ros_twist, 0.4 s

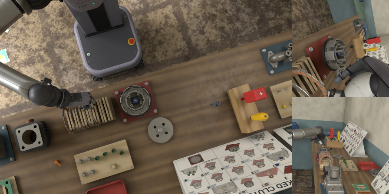R 494 -112 153, 38 0 -93, 0 100 0, 6, tips 12 26 105, 13 52 105, 6 36 62, -8 34 56. Base. Camera 630 71 1122, -11 3 -99, 30 96 0

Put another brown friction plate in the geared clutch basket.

twist: {linear: {x: -0.001, y: 0.001, z: -0.066}, angular: {x: 0.02, y: -0.01, z: 0.00}}
gripper: {position: 0.006}
thumb: {thumb_x: 0.000, thumb_y: 0.000, thumb_z: 0.000}
index: {index_x: 0.000, index_y: 0.000, index_z: 0.000}
middle: {middle_x: 0.000, middle_y: 0.000, middle_z: 0.000}
ring: {ring_x: 0.000, ring_y: 0.000, ring_z: 0.000}
cmd_vel: {linear: {x: 0.000, y: 0.000}, angular: {z: 0.000}}
